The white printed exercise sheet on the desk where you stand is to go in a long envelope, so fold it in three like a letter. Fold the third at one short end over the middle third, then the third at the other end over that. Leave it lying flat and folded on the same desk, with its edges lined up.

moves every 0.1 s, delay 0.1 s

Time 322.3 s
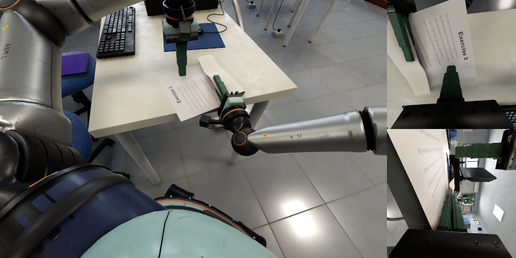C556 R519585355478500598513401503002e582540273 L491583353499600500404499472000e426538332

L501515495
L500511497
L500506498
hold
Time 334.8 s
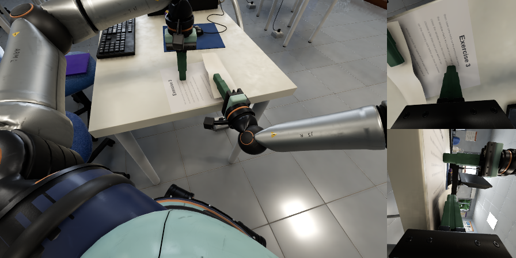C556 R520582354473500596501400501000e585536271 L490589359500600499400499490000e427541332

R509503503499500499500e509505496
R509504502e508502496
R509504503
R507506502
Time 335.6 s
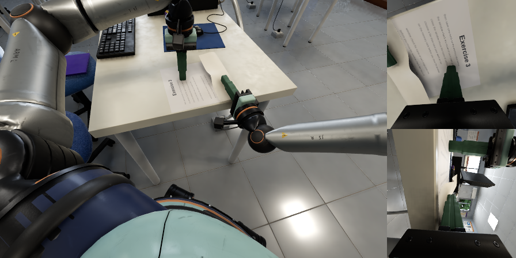C556 R525585355473502596500400502000e589539269 L490589359500600499400499490000e427541332

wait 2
R500501500
R500502500
R500503500
hold
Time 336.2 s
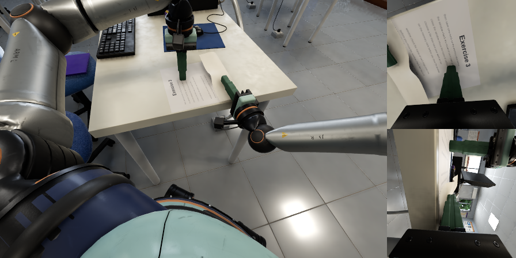C556 R526585355473502596500400502000e589539269 L490589359500600499400499490000e427541332

R500502500
R500503500
hold
R499502500
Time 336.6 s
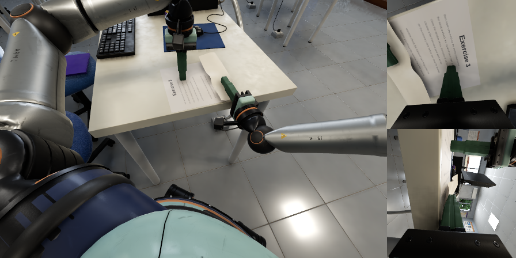C556 R526586355473502596500400502000e589540269 L490589359499600499400499490000e427541332

hold
hold
R500502500 L500486501
L501471501500499500500
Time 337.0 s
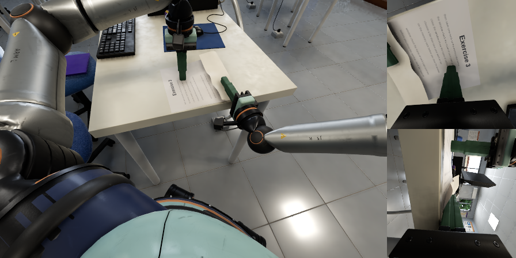C556 R525586355473502596500400502000e589540269 L490587359499600499400499490000e427540332

R500502500 L511467502501498500500
L523472504501496500500
L535484506500495500500
L543496508500493500500
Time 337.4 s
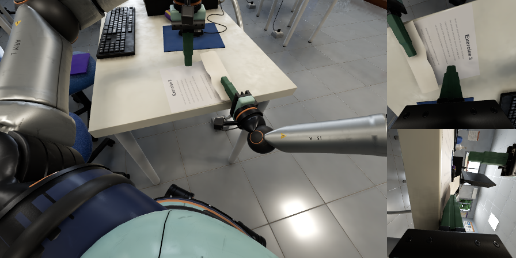C556 R525586355473502596500400502000e589540269 L500575361500600500401500485000e438535334

L547503508501492500500
L547505508501493499500
L540515506501495499500
L531525504501496500500
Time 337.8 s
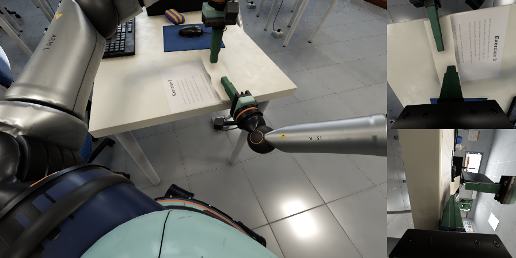C556 R525586355473502596500400502000e589540269 L519578364500600500403500475000e457535335

L519526502
L509521501
L504515500
L503511499
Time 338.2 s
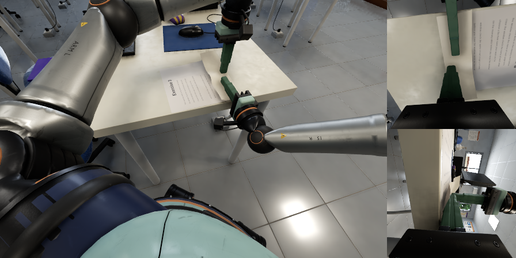C556 R525586355473502596500400502000e589540269 L525588364499600500404500473000e462539335

L501506500
hold
L500501500
hold
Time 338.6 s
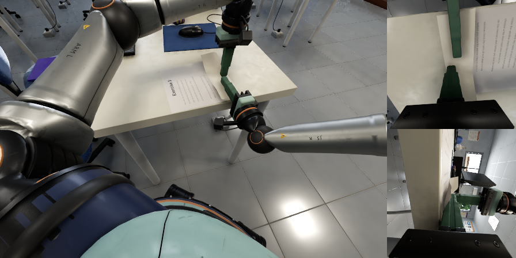C556 R525586355473502596500400502000e589540269 L525589364500600500404500473000e462540335

hold
L500502500
hold
L500503500
L500504500
hold
R500503500
L500505500
hold
R500502500
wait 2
R501496491
R503489481501500500500
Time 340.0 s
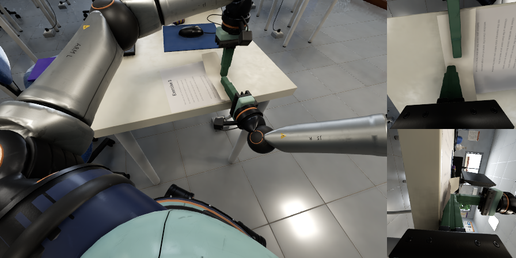C556 R526586355473503596500400503000e589539269 L525589364500600500404500473000e461540336

R507489470 L500504500
R508495462
R508498458501500500500
R508499457
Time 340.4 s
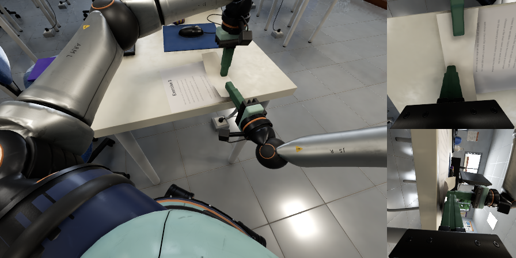C556 R528583340473502596500400502000e596536264 L525589364500600500404500473000e462540335

R508499458
R507499458501499501500
R503503460501494501500e521510482
R500507462501488500500e529517472
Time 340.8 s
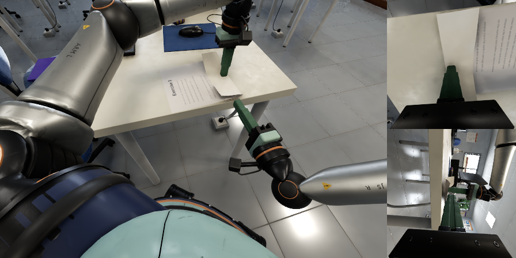C556 R531583321471501596500400501000e604537257 L525589364500600500404500473000e462540335

R498508467501487500500e528518470
R497507474501488500500e523515472
R498505486500492500500e513508482
R500502495 L500504500500500500500
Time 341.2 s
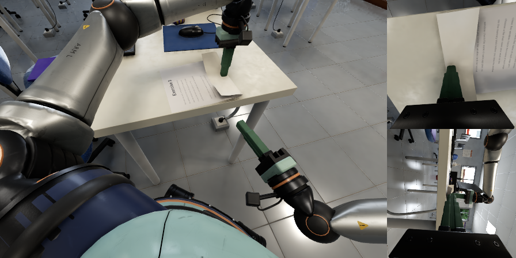C556 R530586308455500589500400500000e614543246 L525589364500600500404500473000e461540336

hold
hold
hold
R489503500500498500540e497510505
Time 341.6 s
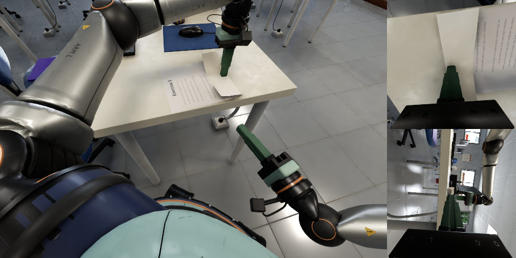C556 R530586308453500588500400500000e614543245 L525589364500600500404500473000e461540336

R477506499500496500500e493522510
R473507499500496500500
R476507499500496500500
R485504499
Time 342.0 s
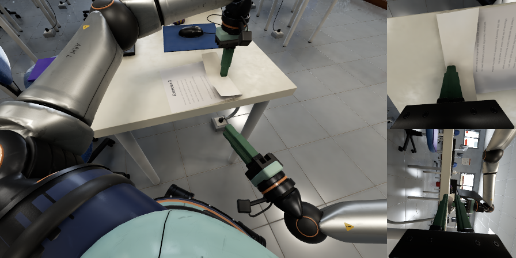C556 R520589307448500586500400500026e610551251 L525589364500600500404500473000e461540336

L500505500
hold
L500504500
hold
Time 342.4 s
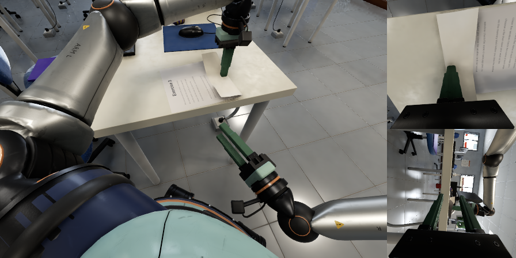C556 R518589307448500585500400500040e610551252 L525589364500600500404500473000e461540336

L503504500500498500500
L507504500500495500500
L511504500500493500500
L513504500500493500500
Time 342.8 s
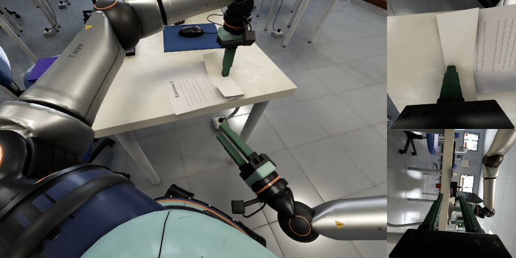C556 R518589307448500585500400500040e610551252 L528589364500600500406500467000e464540335

L514504500500492500500
R500501500 L514504500500492500500
L514504500500492500500
L514504501500492500500
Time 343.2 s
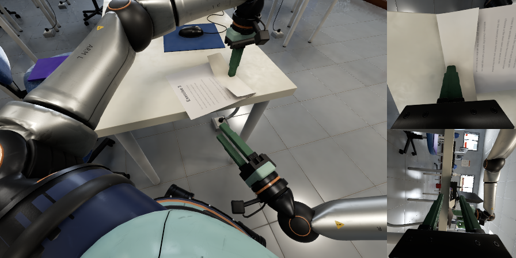C556 R518589307448500585500400500040e610551252 L533589364500600500410500456000e471539333

L513504501500493500500
L511504500501493500500
L507504500
hold
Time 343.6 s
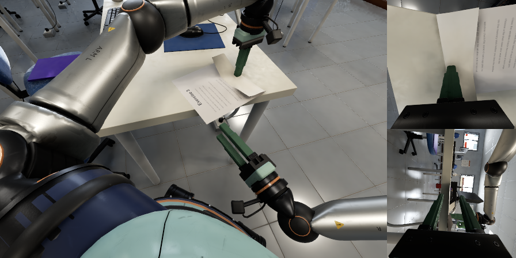C556 R518589307448500585500400500040e610551252 L538589364500600500415500448000e476539332

hold
L501504500
hold
R499500503
R493500513
R486500522
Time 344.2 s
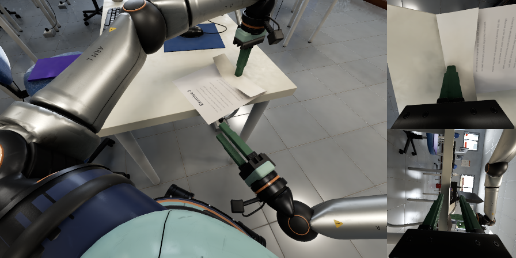C556 R517589309448500585500400500040e608551254 L538589364500600500415500448000e476539332

R484501525
R485500525500500500476
R487498521499500502500
R490495516497500504500
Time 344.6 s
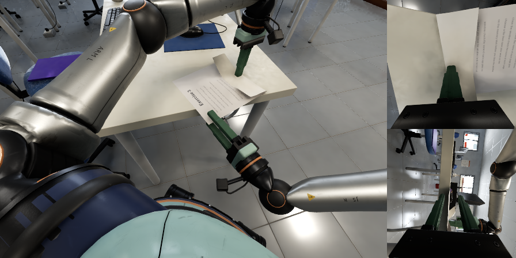C556 R510589320448499585501400500025e602552261 L538589364500600500415500448000e476539332

R494490510495500507500
R497487506493500510500
R500486503493500512500e504495497
R500488503493500511500
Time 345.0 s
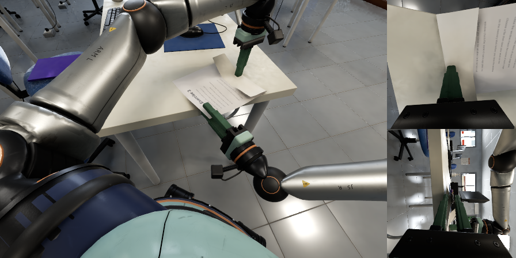C556 R509583323448500585515402509016e602550261 L538589364500600500415500448000e476539332

R498491506494500510500 L501503500
R495495510495500508500
R491499516
R488500520
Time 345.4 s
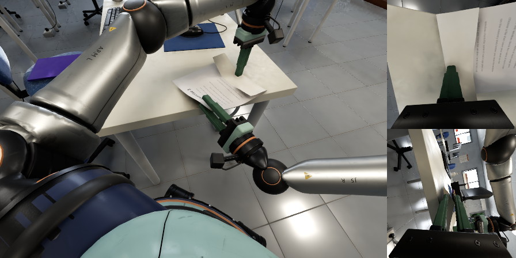C556 R506581328448500585526405516016e600550262 L538589364500600500415500448000e476539332

R488501519
R491501515
R495501508 L500504500
hold
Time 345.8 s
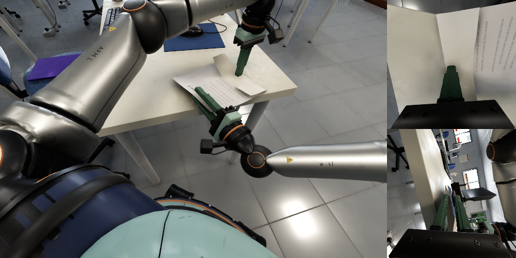C556 R502581334448500585526405516016e596551266 L538589364500600500415500448000e476539332

L501503500
hold
L500504500
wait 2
R500500501500500500484
hold
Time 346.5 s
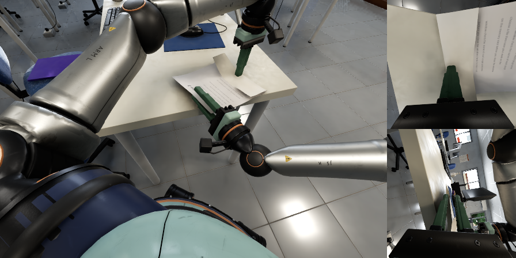C556 R502581334448500585526405516016e596551266 L538589364500600500415500448000e476539332

hold
R500501500
hold
hold
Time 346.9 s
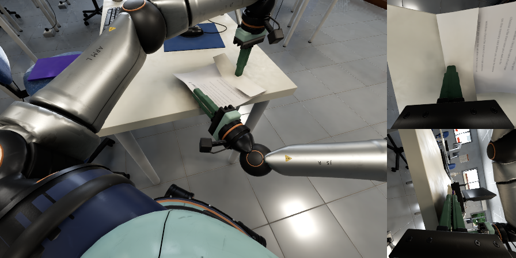C556 R502581334448500585526405516002e596551266 L538589364500600500415500448000e476539332

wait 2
R500500501 L500504501
R499500503 L500505503
R499500505 L499505505500499500500
R499501507 L498505507
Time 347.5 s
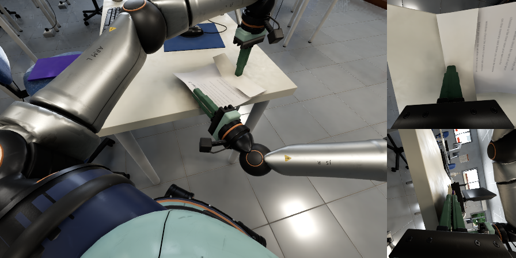C556 R502581335448500585526405516002e595551266 L538589365500600500415500448000e476539332

R498501508 L498505508
R498500507 L498504508
R499500505 L498504507
R499500504499500502500 L498504505
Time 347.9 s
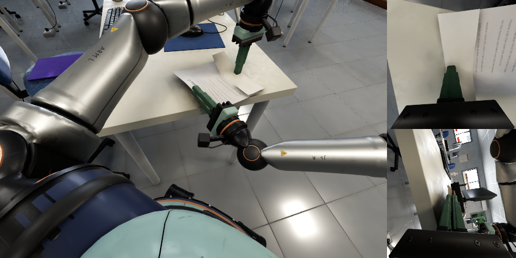C556 R501581338448500585526405516002e594551267 L537589368500600500415500447000e477539331

R500498503495500508500
R502495502491500515500
R504493502488500519500
R505493503487499521500
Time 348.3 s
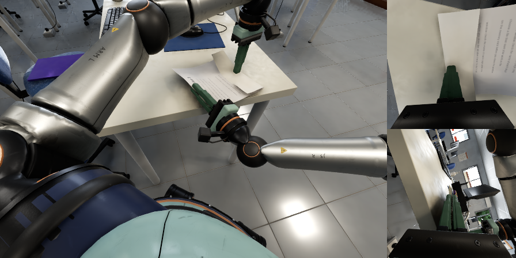C556 R502579339448500585541412525002e596555265 L537589368500600500415500447000e477539331

R505493503486499523500
R506494504485500524500
R506493504485500524500
R507492505485500524500
